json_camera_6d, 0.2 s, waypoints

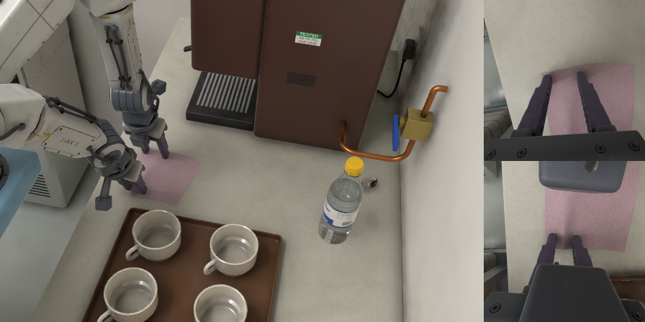R -226 56 1118, 5 35 93, 96 25 -15, 23. L -196 -22 1191, 3 42 91, 96 24 -15, 36. Camera 893, 6 -67 -74
{"right": {"position": [-0.226, 0.056, 1.118], "rotation": [0.282, -0.903, 0.323, 0.958, 0.246, -0.148], "gripper": 0.023}, "left": {"position": [-0.196, -0.022, 1.191], "rotation": [0.282, -0.876, 0.392, 0.959, 0.243, -0.147], "gripper": 0.036}}

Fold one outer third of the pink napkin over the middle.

{"right": {"position": [-0.222, 0.058, 1.118], "rotation": [0.283, -0.902, 0.325, 0.958, 0.247, -0.147], "gripper": 0.014}, "left": {"position": [-0.190, -0.020, 1.192], "rotation": [0.281, -0.876, 0.392, 0.959, 0.242, -0.147], "gripper": 0.026}}
